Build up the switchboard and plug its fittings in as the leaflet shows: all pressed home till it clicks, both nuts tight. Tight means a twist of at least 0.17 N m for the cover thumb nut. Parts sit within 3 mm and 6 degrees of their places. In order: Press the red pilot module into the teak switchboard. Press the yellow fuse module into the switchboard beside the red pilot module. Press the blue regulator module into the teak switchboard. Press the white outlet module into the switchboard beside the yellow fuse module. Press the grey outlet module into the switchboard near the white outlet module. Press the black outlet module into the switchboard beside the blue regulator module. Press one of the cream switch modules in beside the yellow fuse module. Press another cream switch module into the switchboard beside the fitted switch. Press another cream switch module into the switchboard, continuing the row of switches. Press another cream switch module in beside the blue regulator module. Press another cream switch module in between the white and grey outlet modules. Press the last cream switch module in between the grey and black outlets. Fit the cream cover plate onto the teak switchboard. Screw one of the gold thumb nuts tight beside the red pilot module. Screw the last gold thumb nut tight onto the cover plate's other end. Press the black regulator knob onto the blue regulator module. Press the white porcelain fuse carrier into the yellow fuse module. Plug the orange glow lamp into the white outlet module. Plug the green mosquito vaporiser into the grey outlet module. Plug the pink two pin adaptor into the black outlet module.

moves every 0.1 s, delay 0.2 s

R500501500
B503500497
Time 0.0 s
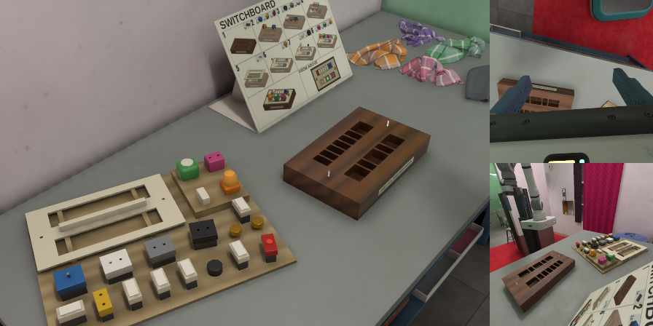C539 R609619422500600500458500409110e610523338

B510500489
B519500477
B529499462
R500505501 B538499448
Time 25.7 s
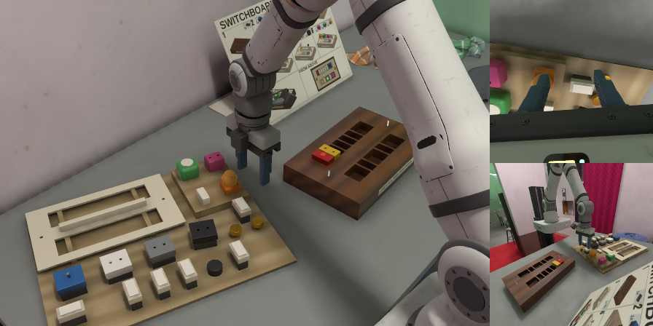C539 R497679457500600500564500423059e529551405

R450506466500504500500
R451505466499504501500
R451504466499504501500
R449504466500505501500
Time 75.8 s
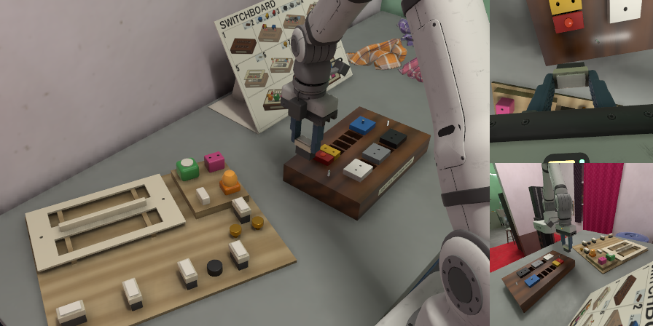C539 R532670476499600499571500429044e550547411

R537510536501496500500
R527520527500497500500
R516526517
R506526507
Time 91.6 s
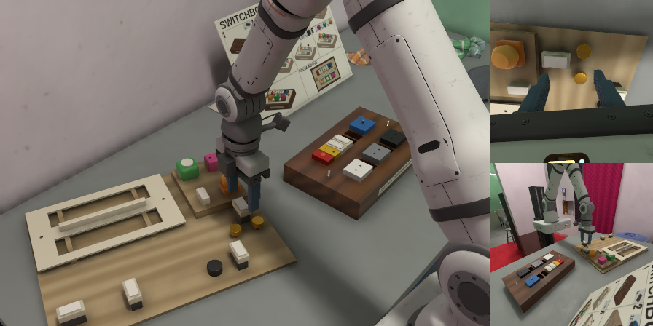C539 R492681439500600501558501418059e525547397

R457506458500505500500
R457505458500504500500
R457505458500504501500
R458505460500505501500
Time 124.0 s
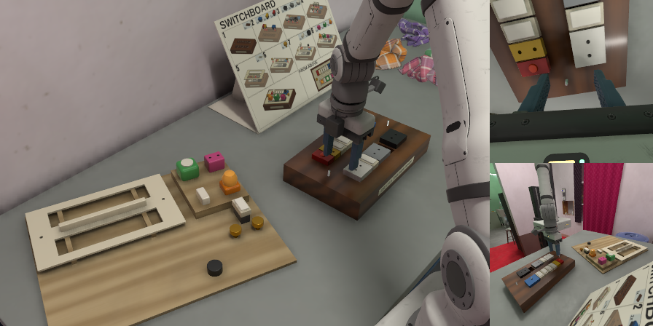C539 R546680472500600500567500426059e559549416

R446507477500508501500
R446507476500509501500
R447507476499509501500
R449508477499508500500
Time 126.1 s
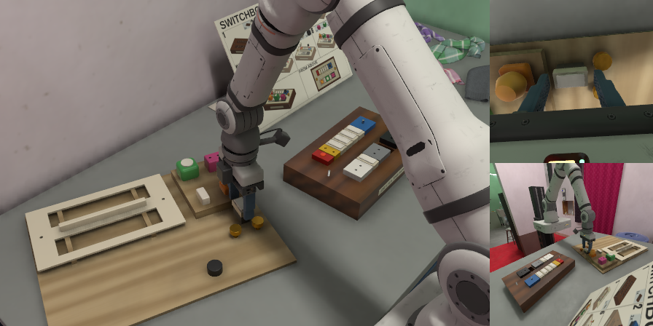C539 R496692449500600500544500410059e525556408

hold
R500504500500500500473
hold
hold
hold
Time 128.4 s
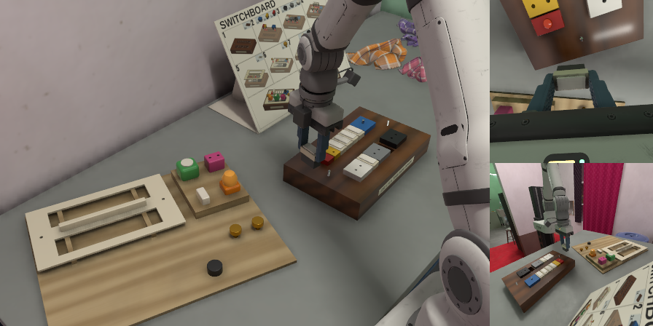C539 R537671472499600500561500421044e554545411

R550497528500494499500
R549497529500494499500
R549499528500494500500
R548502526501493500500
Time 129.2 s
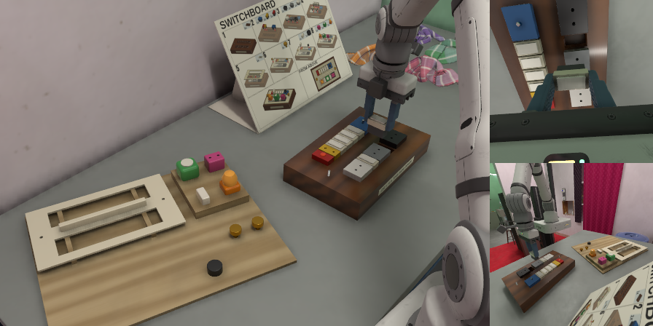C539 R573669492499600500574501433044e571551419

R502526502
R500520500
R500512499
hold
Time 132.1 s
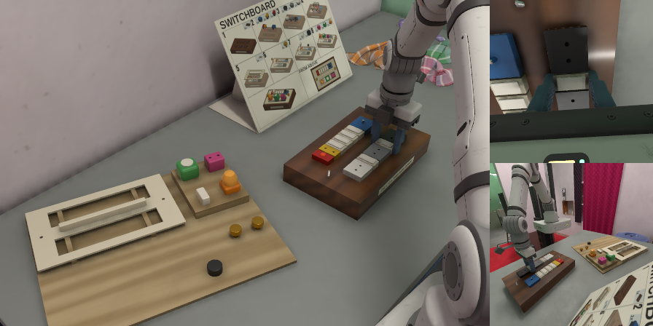C539 R579688495499600500575501434044e575565430

R501506500500500499514
R501505500500500499509
hold
hold
R500503500
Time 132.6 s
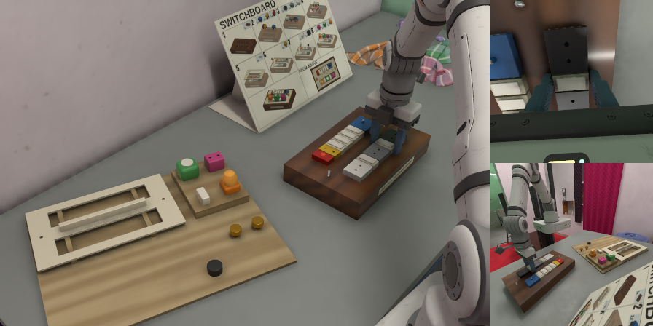C539 R579688495500600500575500434053e575565429

R500501500
R499492500
R495484498500500500473
R479481492500501500500
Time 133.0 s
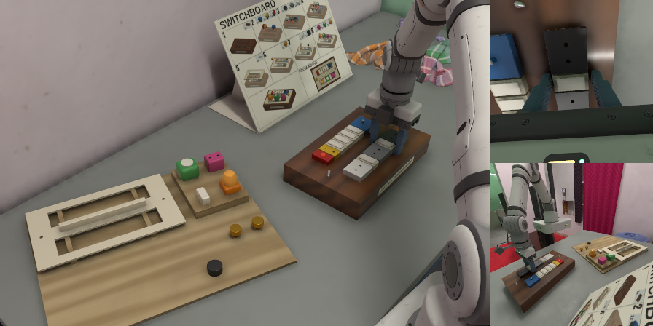C539 R579687495500600500575500434053e575564429

R461485486500503500500
R448492483500504500500
R445499483500505500500
R444503484499505500500
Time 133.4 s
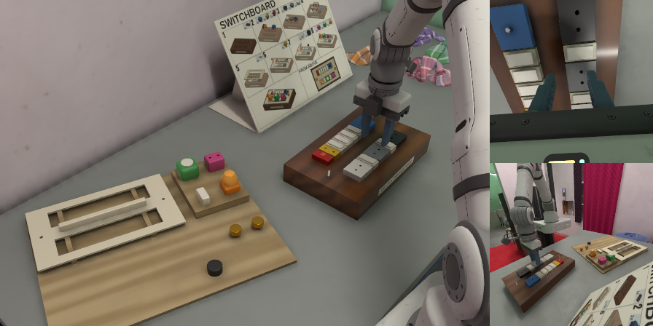C539 R565679491500600500573500432033e568557424

R443504484499504501500
R442505483500504501500
R443505482500505500500
R442505483500505500500
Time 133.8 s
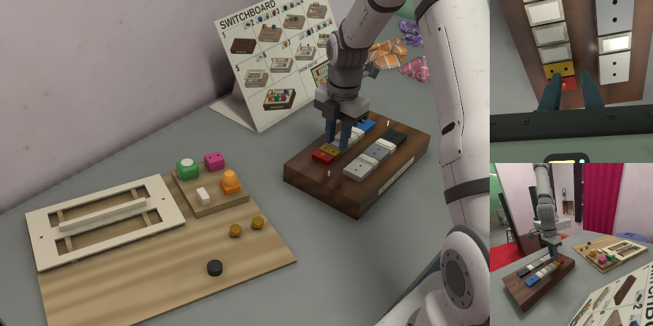C539 R545679485500600500569500428026e559555421

R442504484500504501500
R442504483500504501500
R442503482500504500500
R443504481500505500500
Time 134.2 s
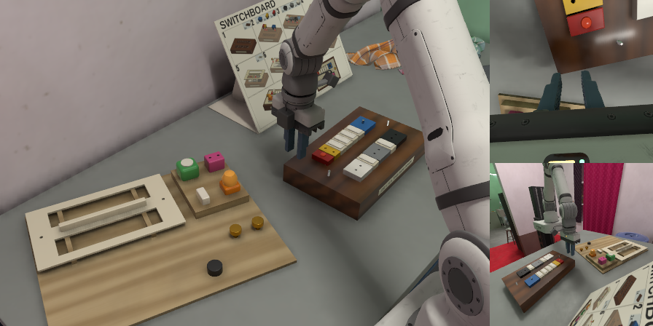C539 R519679477500600500564500423026e543555417

R443505481500505501500
R444506481500505501500
R442507481500504500500
R441507482500504500500
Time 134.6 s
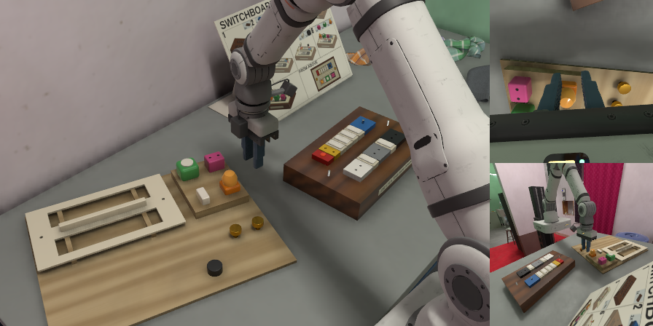C539 R496679469500600500558500419026e530557412

R442506482500504501500
R443504482500504501500
R443504482500505501500
R442505482500505500500
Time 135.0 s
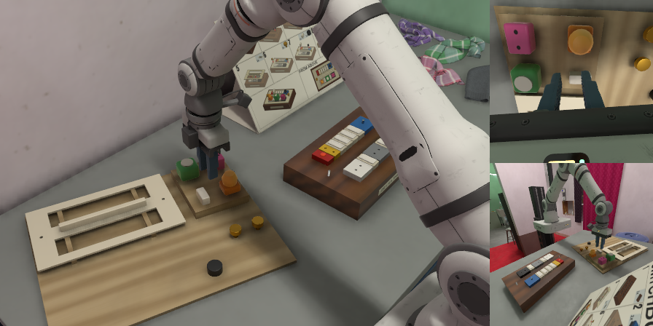C539 R475680463500600500554500416026e521560409

R442507482500504500500
R444509483500504500500
R447511485500504501500
R455515487500504501500
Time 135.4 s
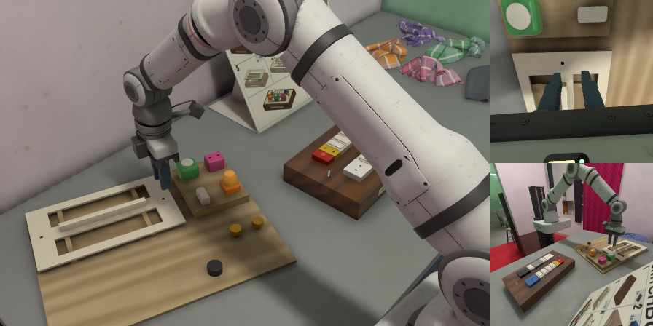C539 R452681455500600500549500413026e509568405

R464518490500503501500
R477519493
R488518496
R496512498
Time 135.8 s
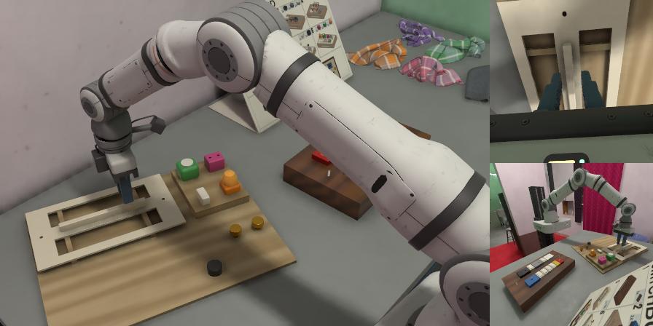C539 R434686450500600500544500410026e497581402

hold
hold
hold
hold
R500510500
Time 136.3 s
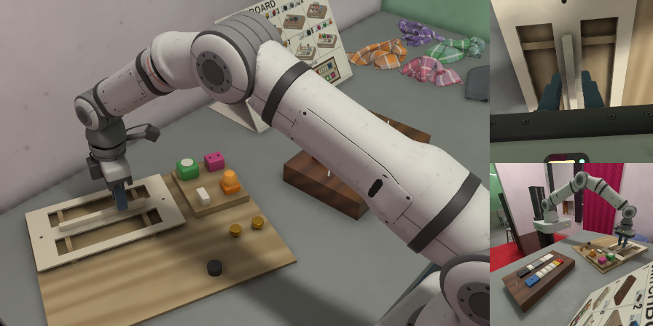C539 R433689450500600500544501410026e496582402

R499515501500501500500
R499516501
R499513501
R500509500
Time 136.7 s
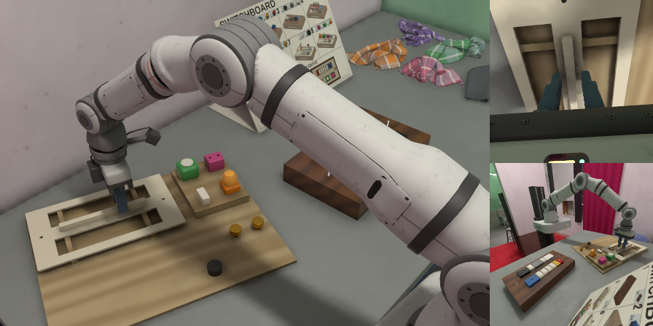C539 R433691450500600500543501410026e496584402

hold
R500504500
R501504499500500500474
hold
hold
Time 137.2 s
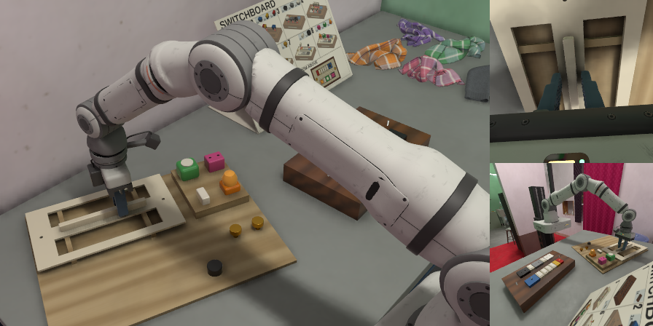C539 R433693450500600500543501410026e495586403

hold
hold
hold
hold
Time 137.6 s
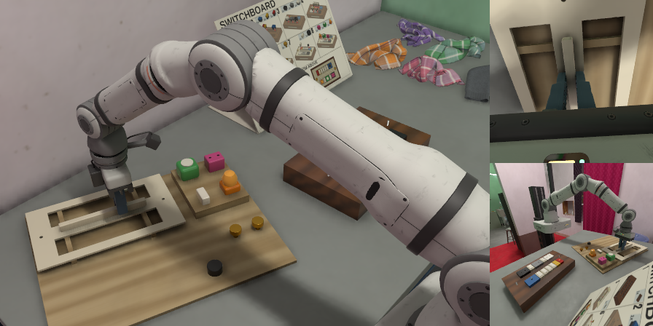C539 R433693450500600500543500410012e495586403

hold
R500492501
R501479501
R503464502
R508459502500499500500
R522465509500497500500
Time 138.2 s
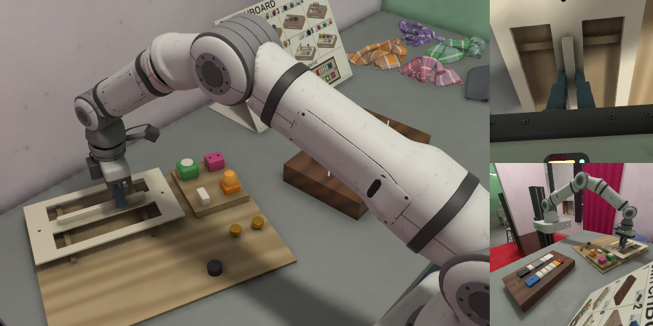C539 R433687450500600500543500410012e496583402

R540479514500496500500
R552491518499496500500
R555496519499496500500
R555501519500496500500
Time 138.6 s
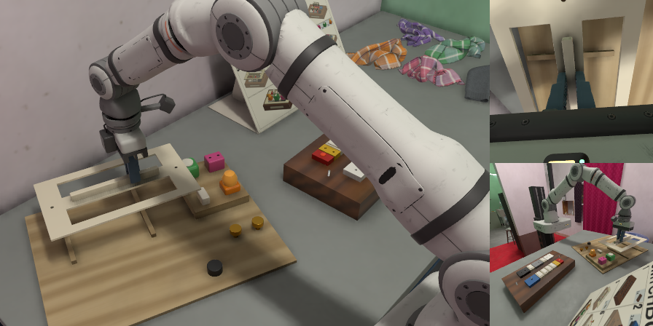C539 R447674455500600500548500412012e506568403

R555503519500495500500
R555504520500495500500
R555504521500496500500
R555504521500496500500
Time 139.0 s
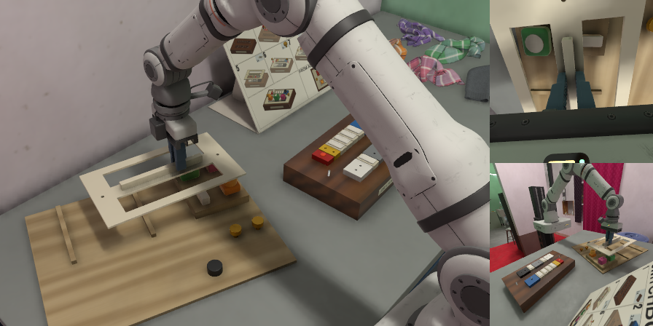C539 R466673462499600500553500415012e515562406

R555503519500496500500
R554503519500496500500
R554504520500495500500
R555504522500495500500
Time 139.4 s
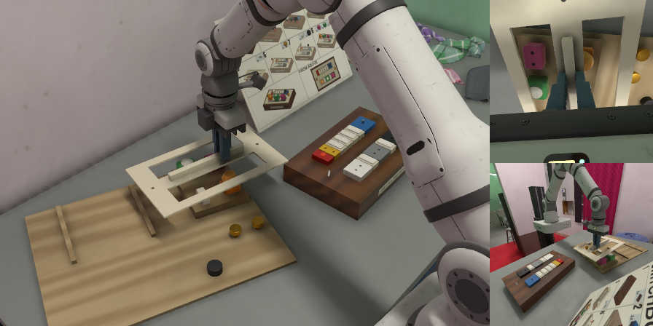C539 R488674471499600500558501418012e527557410

R556503523500496500500
R555503521500496499500
R554504520500496499500
R553503521500495500500
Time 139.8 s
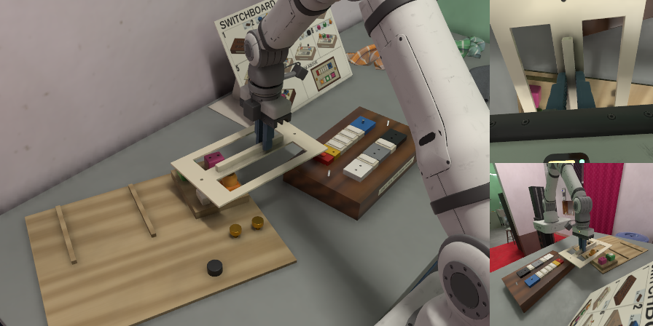C539 R513674481499600500564500423012e541555416

R554502521500495500500
R555501520500496500500
R555503518500496500500
R555503519500496500500
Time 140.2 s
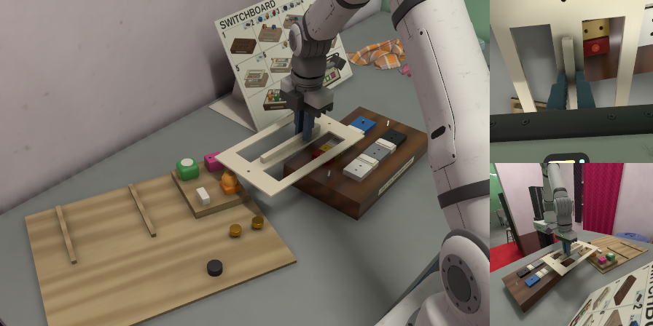C539 R532674488500600500568500427012e549555420

R555504520500496500500
R553506519500496500500
R550509518500496500500
R541512515501497500500
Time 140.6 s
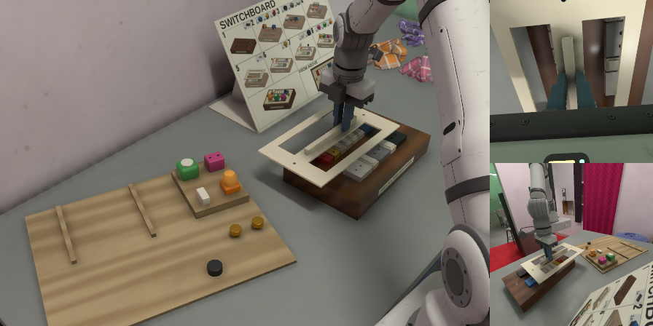C539 R557674497499600500573500432012e564558425

R530515511500498500500
R516516506
R506515502
R500511499
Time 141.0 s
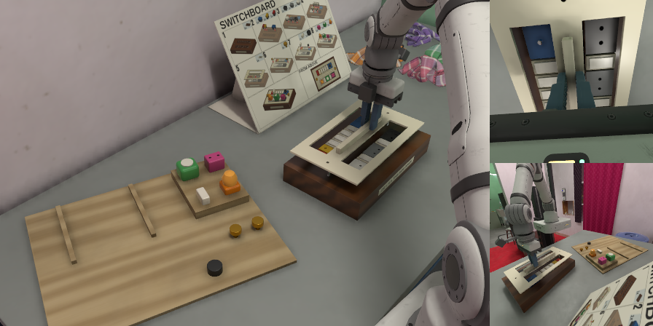C539 R570678502499600500575501434012e570562428

hold
hold
R500503500500500500500
hold
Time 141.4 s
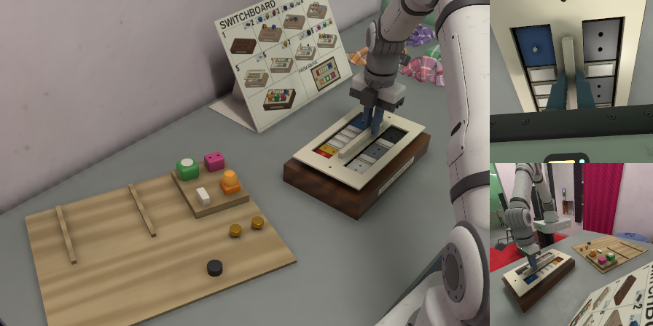C539 R570680502500600500575500434012e571564429

hold
R500505500
R500507500499500500500
R501510500
R501510500
hold
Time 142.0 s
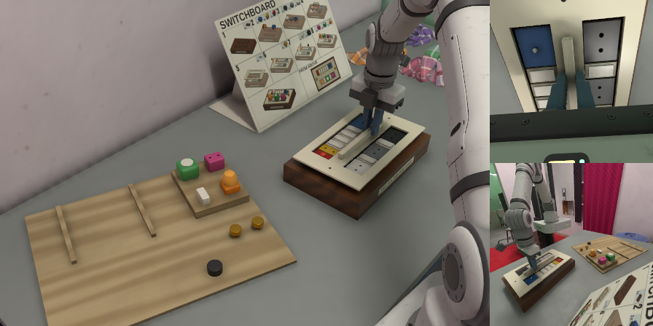C539 R570682502500600499575500434012e571566430

hold
hold
R500506500
R500508500
R500510500
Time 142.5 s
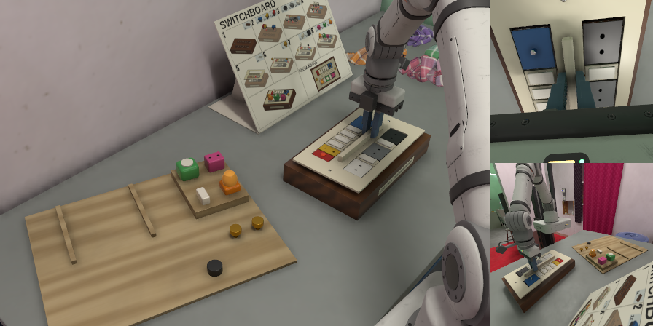C539 R571683502500600499575500434012e571566431

R500509500
R500508500
R500506500
R500506500
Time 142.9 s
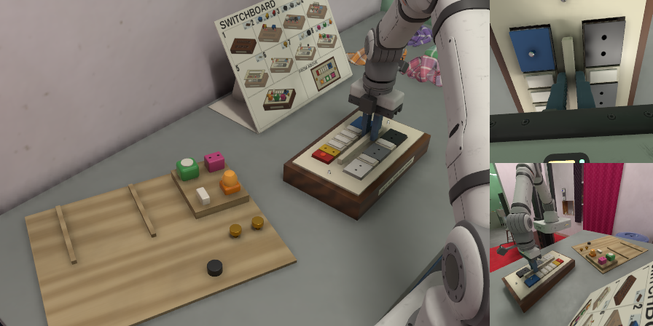C539 R570685502500600500575500434012e571567431

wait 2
R501506500500500500514
R501505500500500500504
hold
R500504499
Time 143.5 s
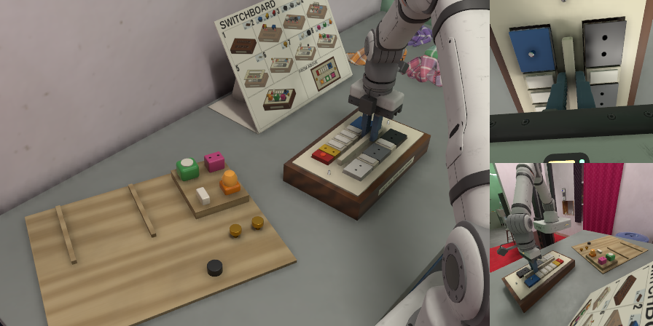C539 R570685502500600500575500434012e571568431

hold
hold
R500501500
R499498500
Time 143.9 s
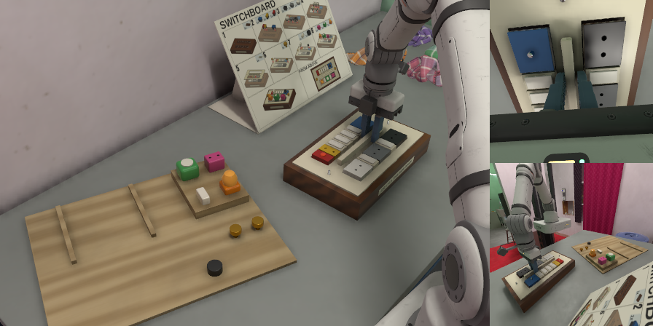C539 R571686502500600500575500434016e571568431

R498492498
R494488495500499500522
R482487484500497500500
R468490473500495500500
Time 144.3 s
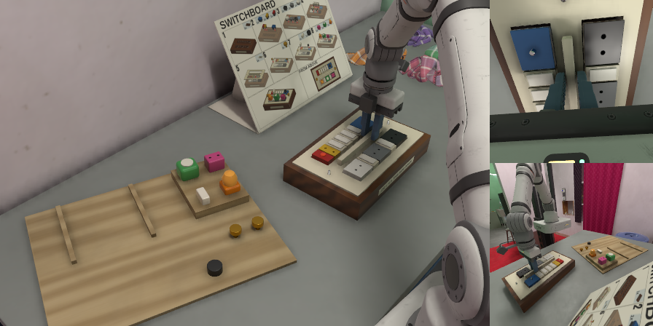C539 R570684502500600500575500434016e571566431

R459496465500494500500
R456501463500494500500
R456505462500494500500
R455505462500494500500
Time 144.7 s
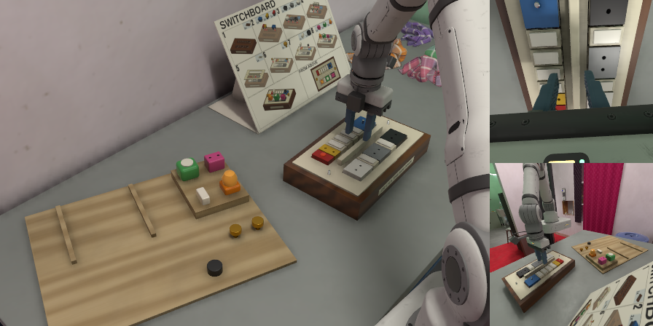C539 R559678492500600500579500439038e565558424

R455506462499494500500
R456507463499494500500
R457509462500494501500
R457508461500493501500
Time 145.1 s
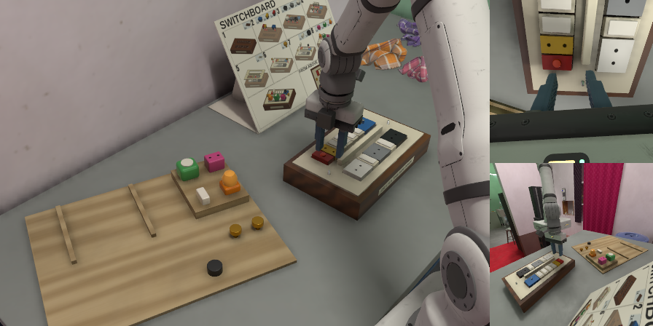C539 R541679477500600500584500446038e555551417

R456508460500494500500
R454507462500494500500
R453508462499494500500
R453508462499493501500
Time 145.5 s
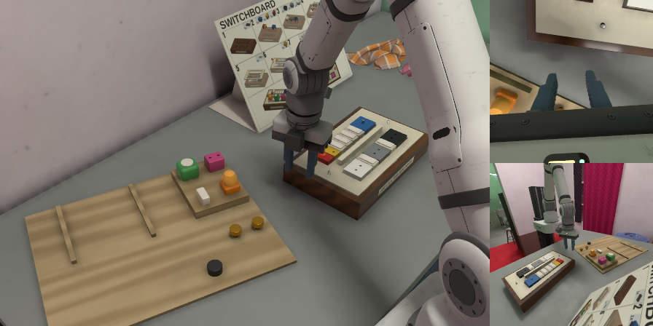C539 R524680462500600500588500453038e544548410

R455510462500494501500
R458512463500494501500
R464517469500495500500
R473521476500496500500
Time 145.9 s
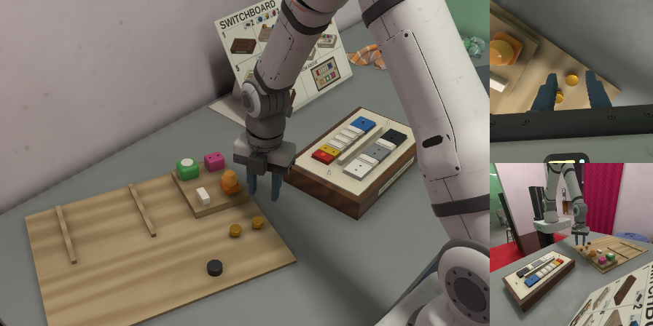C539 R505682446500600500592500461038e533547403

R484522486
R492519493
R498513498
R499508500
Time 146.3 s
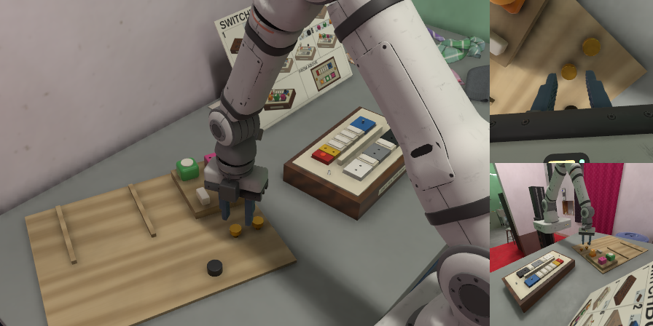C539 R493689436500600501594500466038e523551401

hold
hold
hold
R501510501499499500500
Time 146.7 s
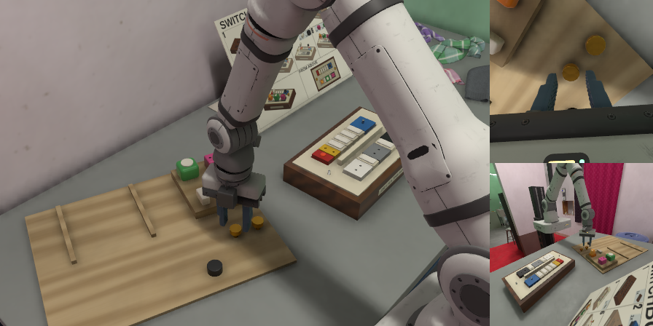C539 R493691435500600500594500466038e522552401

R501517502499498500500
R501520502
R500517501
R500511500
hold
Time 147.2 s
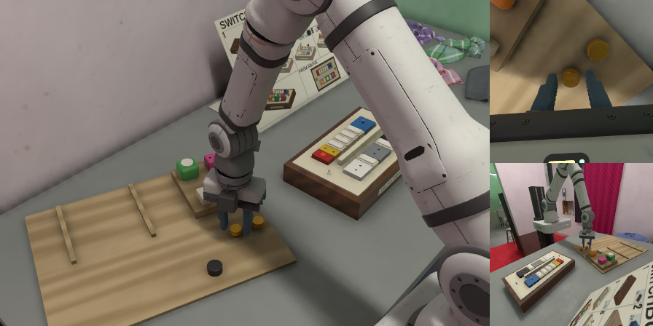C539 R493696436500600499595500468038e520556404

hold
R500504500500500500473
hold
hold
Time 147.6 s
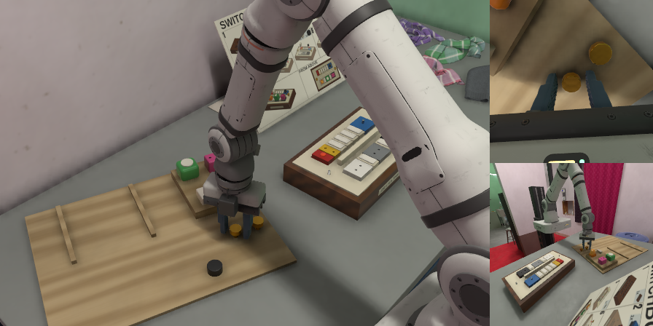C539 R493697436500600500595500468038e520556404

hold
hold
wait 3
R502492501
R505480503
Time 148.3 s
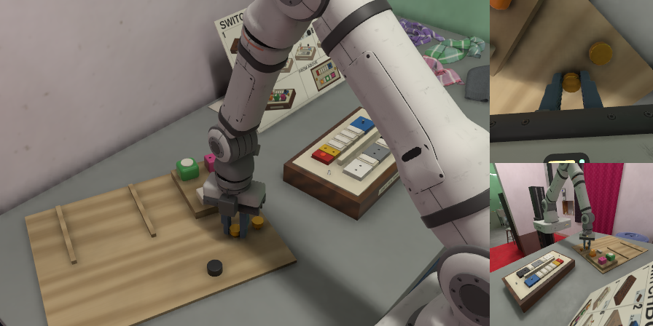C539 R493697436500600499595500468024e520556405

R513469509
R523468515500499500500
R533473523
R541482528
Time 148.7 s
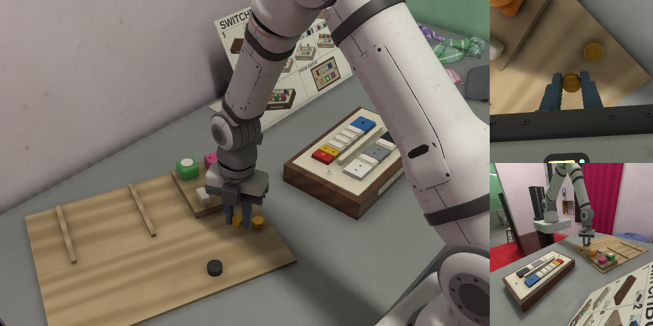C539 R496687439500600500595500468024e527548401

R547492531
R549498532500499500500
R549500533
R547500533501499499500
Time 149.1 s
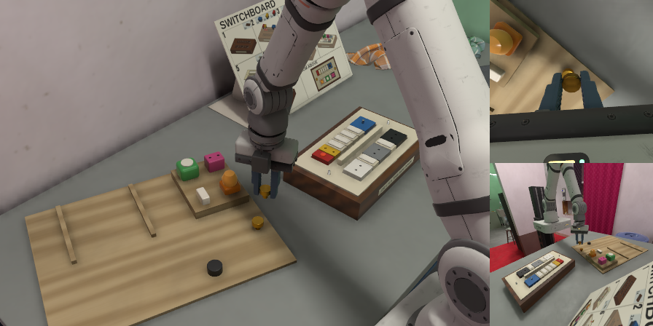C539 R513679450499600499595500469024e540545405

R546502533
R544505531
R537507527500499500500
R529509521
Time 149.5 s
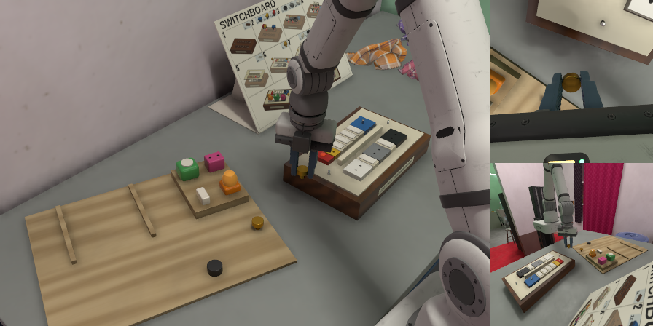C539 R530678462500600500595500470024e548546410

R519511513
R511511507
R504509502
hold
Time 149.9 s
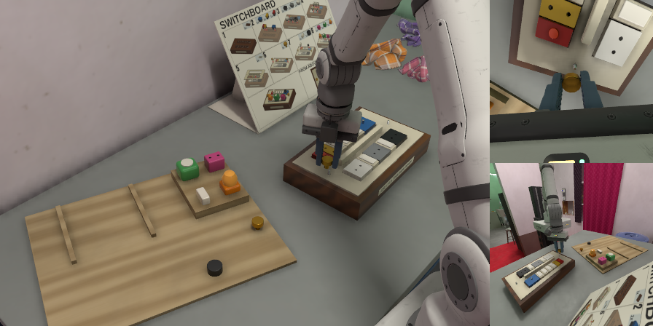C539 R543681471499600499596500471024e555550416

hold
hold
R500504500
R500505500501500500500
R500509500
